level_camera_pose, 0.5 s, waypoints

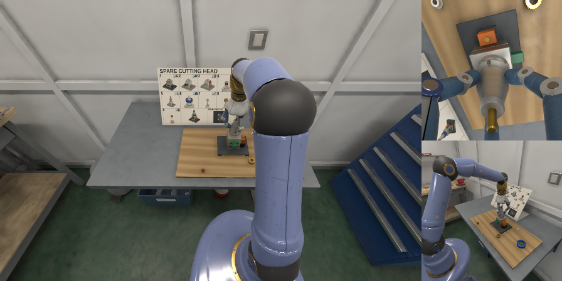R 106 497 520, 2 100 1, -68 2 -73, 32, tips 0 -24 147, 22 13 146, -19 11 146. Base. Camera 647, 0 75 66, 100 0 0
R527624380502600501432502427032t500500500i500500500m500500500 B500500500

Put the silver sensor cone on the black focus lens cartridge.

R526625380502600501432502427035t500498500i502501500m498501500
